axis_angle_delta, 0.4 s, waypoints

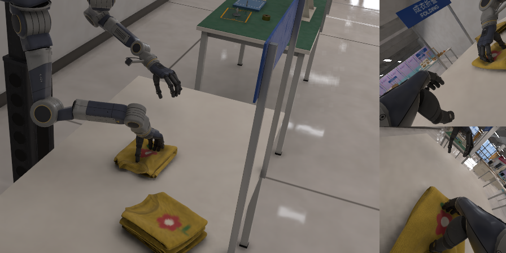R 459 -72 21, 1 -2 -100, 6 100 -2, 87, tips 15 -5 124, 21 97 126, 4 97 125, -13 97 122, -28 99 105. L 390 238 112, 44 -17 -88, -83 30 -47, 70, tips 15 -4 124, 21 -90 126, 4 -89 125, -12 -89 122, -28 -90 109. Base. Camera 1128 -1479 1051, -29 81 -50, 91 40 11

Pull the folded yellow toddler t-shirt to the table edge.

right position: 0.8 0.8 -0.2; rotation: -0.04 0.01 -1.00 10.6; gripper: 6.9; thumb: 0.0 1.2 0.1; index: 0.0 -0.8 0.1; middle: 0.0 -0.4 0.0; ring: 0.0 -0.7 0.0; little: 0.1 -0.7 0.3
left position: 0.0 0.0 0.0; gripper: 7.0; thumb: 0.0 0.0 0.0; index: 0.0 0.0 0.0; middle: 0.0 0.0 0.0; ring: 0.0 0.0 0.0; little: 0.0 -0.2 -0.1
base: 0.0 0.0 0.0
